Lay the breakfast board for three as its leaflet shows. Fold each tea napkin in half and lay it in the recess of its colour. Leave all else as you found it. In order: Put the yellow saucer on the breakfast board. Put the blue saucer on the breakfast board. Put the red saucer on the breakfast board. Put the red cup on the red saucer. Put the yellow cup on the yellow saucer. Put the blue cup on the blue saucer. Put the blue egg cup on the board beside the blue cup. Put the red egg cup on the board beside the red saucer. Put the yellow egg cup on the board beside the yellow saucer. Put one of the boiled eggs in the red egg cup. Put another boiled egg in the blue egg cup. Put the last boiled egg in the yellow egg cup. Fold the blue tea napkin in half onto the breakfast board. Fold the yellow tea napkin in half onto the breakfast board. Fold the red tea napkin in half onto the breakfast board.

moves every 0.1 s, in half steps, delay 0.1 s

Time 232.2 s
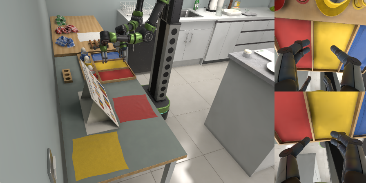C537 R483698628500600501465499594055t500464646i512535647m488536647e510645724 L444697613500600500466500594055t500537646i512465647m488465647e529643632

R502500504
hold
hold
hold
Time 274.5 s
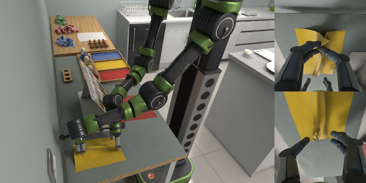C537 R485708410501600500471500596055t500463645i512535647m488536647e519639503 L444708398500600500472500596000t500504641i512493644m488492644e526630415

R503520497
R504530494 L504500505
R504536494500502500500t500504500i500497500m500497500 L503500503
R503536492t500501500i500499500m500499500 L503502503
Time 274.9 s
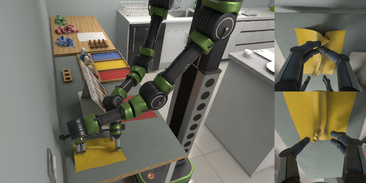C537 R486710409501600500471500596054t500464645i512535647m488535647e519638502 L444708398500600500472500596000t500504641i512493644m488492644e526630415

R502530495 L503502503
R501522497 L505502502
R503518501 L505502502
R501512502 L506502504
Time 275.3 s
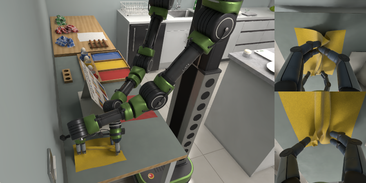C537 R486716408501600501472500596052t500465645i512534647m488534647e518637500 L444709398500600500472500596000t500504641i512493644m488492644e526630415

R502510504
hold
hold
hold
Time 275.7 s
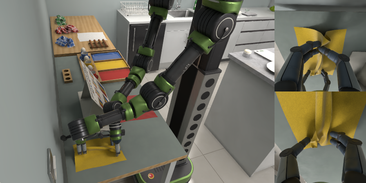C537 R486718408501600500472500596052t500465645i512534647m488534647e518637499 L445709398500600500472500596000t500504641i512493644m488492644e527631415

Ri500501500
hold
L501498502
hold
hold
hold
hold
hold
Ri500501500
hold
hold
hold
hold
Ri500502500
Ri500502501
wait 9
Rm500501501
hold
hold
Ri500501500
hold
hold
hold
hold
hold
Rm500501500
hold
hold
hold
Ri500501500
hold
hold
hold
hold
hold
Rm500500499
hold
R502502504
Rm500500501
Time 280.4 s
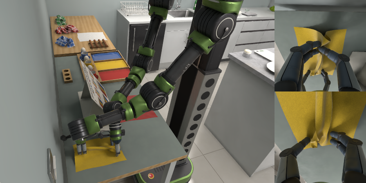C537 R486718408501600500472500596052t500465645i512534646m488534646e518637499 L445709398500600500472500596000t500504641i512493644m488492644e527631415

Rm500500501
R502504504
R500506504
R501508506t500495500i500506500m500506500
Rt500494500i500507500m500507500
Rt500493500i500508500m500508500
Rt500494501m500508501
Rt500495501i500508501m500508501
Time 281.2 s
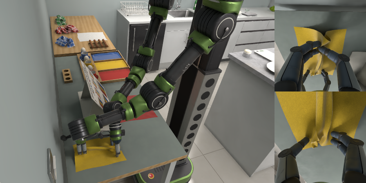C537 R486718408501600500472500596059t500461645i512537646m488536646e517636499 L445709398500600500472500596000t500504641i512493644m488492644e527631415

Rm500508501
Rt500490500i500511501m500513501
R501508506t500490499i500512500m500514500 L503500501
Rt500491499i500512500m500514500
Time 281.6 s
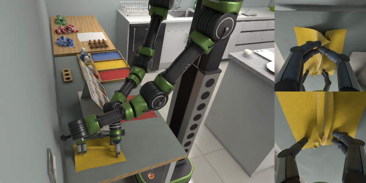C537 R486718408500600500472500596071t500453646i512541646m488541646e517636499 L445709398500600500472500596000t500504641i512493644m488492644e527631415

Rt500499500i500511500m500513500
Rt500499500i500515499m500516499 L502498504
Ri500515499m500515499 L502498504
Rm500514499 L502500504
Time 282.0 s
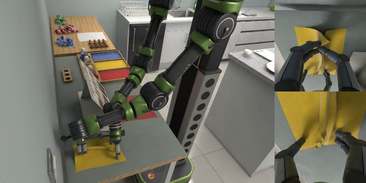C537 R486718408500600501472500596086t500450645i512553646m488552646e517636499 L445709398500600500472500596000t500504641i512493644m488492644e527631415

Ri500506500 L502500504
Rt500495500i500507499m500512499
Rt500494501i500505500
Rt500494501i500503500m500507500
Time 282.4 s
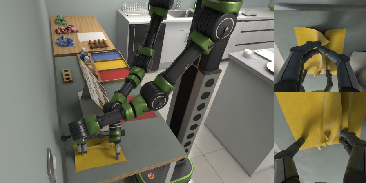C537 R486718408501600500472500596097t500447645i512562645m488562645e517637499 L445710398500600500472500596000t500504641i512493644m488492644e527631415

Rt500494500i500496501m500502500 L503500503
Rt500489500i500497501m500499501 L503500501
Rt500488499i500497501m500497501
Rt500483498i500502501m500502501
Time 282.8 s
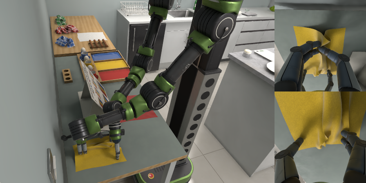C537 R485718409501600500472501596106t500440646i512562646m488564646e517637499 L445710398500600500472500596000t500504641i512493644m488492644e527631416

Rt500487498i500503501m500502501 L503500501
Rt500490498
hold
Rt500499500i500507500m500505500
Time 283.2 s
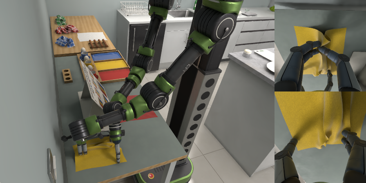C537 R486718408500600501472499596121t500427644i512564647m488566646e517636499 L446710398500600500472500596000t500504641i512493644m488492644e527631415

Rt500501501i500508500m500506500 L502498504
Rt500503502i500508500
Ri500507499m500501500
Rt500498501i500511498m500503500
Rt500497501i500511497 L502500504
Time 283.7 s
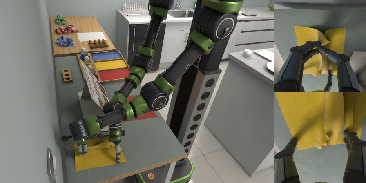C537 R486718408500600501472499596126t500427645i512571648m488572646e517636499 L446710398500600500472500596000t500504641i512493644m488492644e527631416

Rt500497500i500510497m500502500
Rt500497500
hold
Ri500501500
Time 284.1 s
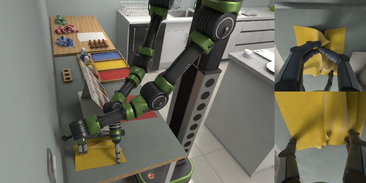C537 R485718408501600500472500596126t500424646i512580645m488573647e517637499 L446710399500600500472500596000t500504641i512493644m488492644e527631416

Ri500499500
Ri500497501m500501500
Rt500500499i500496501
Ri500496501
Ri500496501
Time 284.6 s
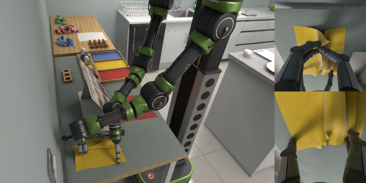C537 R486718408501600500472500596126t500424645i512577646m488574647e517636499 L446710398500600500472500596000t500504641i512493644m488492644e527631416

Ri500497501
Ri500497501
Rt500501500i500497501
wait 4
Rt500502501
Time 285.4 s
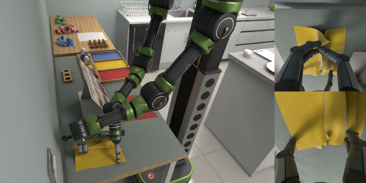C537 R486718408500600500472500596126t500425645i512573647m488574647e517636499 L446710398500600500472500596000t500504641i512493644m488492644e527631416

Ri500497501
R502500506t500503501
R502498504t500504501i500496501m500499500
R502490504t500506502m500497501
R500480500t500510503i500493502m500492502
R501476497t500519505i500486504m500485504 L503498501
R502476495501500502500t500525504i500481504m500480504
R503484492t500494497i500504498m500505498
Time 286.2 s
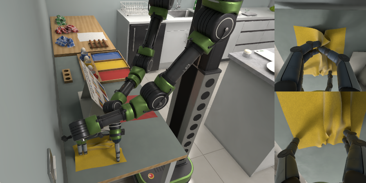C537 R485716408501600500472500596114t500435648i512566649m488566649e518637499 L446710398500600500472500596000t500504641i512493644m488492644e527631416

R504494489t500494495i500502496m500503496
R503504492t500497495i500500496m500500496
R503514497t500505498i500493498m500494498
R501520502i500497499m500497499
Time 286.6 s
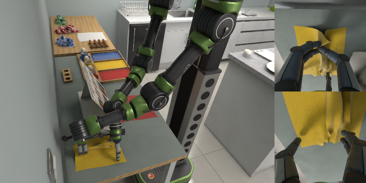C537 R486715406500600501472499596102t500440646i512559647m488560647e517636498 L446710398500600500472500596000t500504641i512493644m488492644e527631416

R502520504t500502500i500499500m500499500
R502518504t500512501i500492501m500492501
R502512504t500502500i500499500m500499500
Rt500499500i500499500m500498500
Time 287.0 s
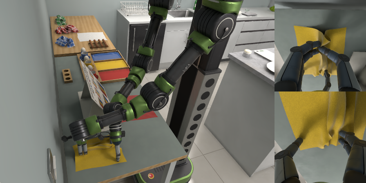C537 R486718406500600501472499596093t500447646i512556647m488557647e517635497 L446710398500600500472500596000t500504641i512493644m488492644e527631416

R502508506502500499500t500496500m500498500
Rt500496500m500497500
Rt500495500
R503508503
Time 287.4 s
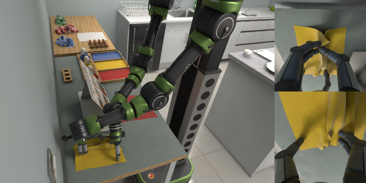C537 R486718406500600501472499596093t500446646i512556647m488557646e517635496 L446710398500600500472500596000t500504641i512493644m488492644e527631416

Rt500495499m500498500
Rt500494499
hold
hold
Rm500498501
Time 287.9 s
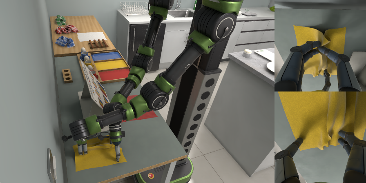C537 R486718406500600501472499596095t500443646i512556646m488556646e517635496 L446710398500600500472500596000t500504641i512493644m488492644e527631416

Rt500495500
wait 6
Rm500497500
hold
Rt500496499
hold
hold
hold
hold
Ri500500501m500497501
hold
hold
R503506503500500500500m500497501
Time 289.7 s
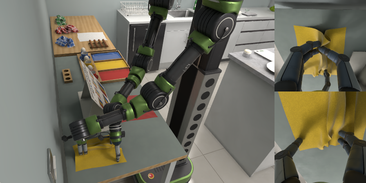C537 R486718406500600502472498596096t500442645i512556647m488556647e517635496 L446710398500600500472500596000t500504641i512493644m488492644e527631416

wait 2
Rt500497500
Ri500499500
Rt500494500i500503500m500501501
R504508500m500501500 L502498499
R506508498t500492499i500505499m500503500 L503498497
R506508493t500491499i500508499m500506500 L504500494
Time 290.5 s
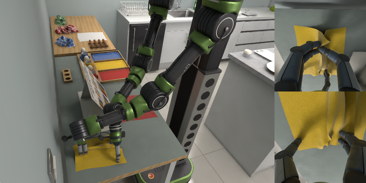C537 R486718405500600501472499596101t500440646i512558647m488558647e517634496 L446710398500600500472500596000t500504641i512493644m488492644e527631415

R506508493m500506500 L506500493
R505508491t500487499i500507500m500510500 L506500493
R506508493t500490498i500503500m500508499 L504498494
R506506493t500488498i500505501m500512499 L504498494
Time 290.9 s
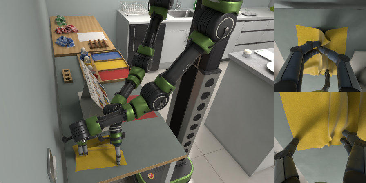C537 R487718403500600501472499596121t500428645i512567646m488565647e516633493 L447711397500600500472500596000t500504641i512493644m488492644e528631415

R505506496t500491498i500504500m500511498 L504498494
R505506496t500490497i500506500m500513497 L504498494
R505506496t500494498i500506500m500508498 L504498494
R505506496i500505500m500503500
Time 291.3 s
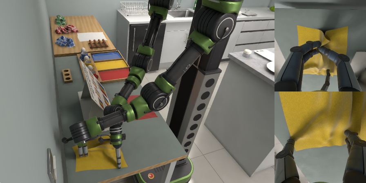C537 R487719402500600501472499596126t500419643i512571647m488579645e516632492 L447710396500600500472500596000t500504641i512493644m488492644e528631415

Rt500500501i500504499m500495502
Rt500506503i500503499m500493502
Rt500508503
Rt500509503m500496501
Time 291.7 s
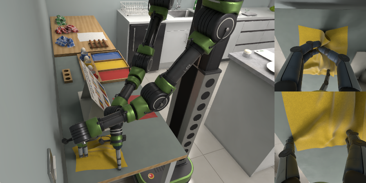C537 R487719401499600502472498596126t500419643i512576646m488577646e516631491 L447710395500600500472500596000t500504641i512493644m488492644e528631414

R501504508t500508503
Rt500507503i500500499
Ri500499500m500497502
Rt500506502
Rm500496502
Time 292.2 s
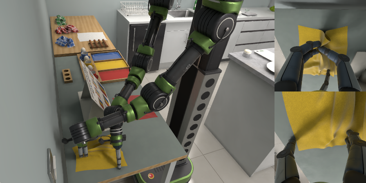C537 R487719401500600501472499596126t500424645i512576646m488575646e516631491 L447710395500600500472500596000t500504641i512493644m488492644e528631414

Rt500506502
hold
Rt500505502i500499500m500496501
Ri500498501
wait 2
Rt500505503i500498501m500496502
hold
Rm500495502
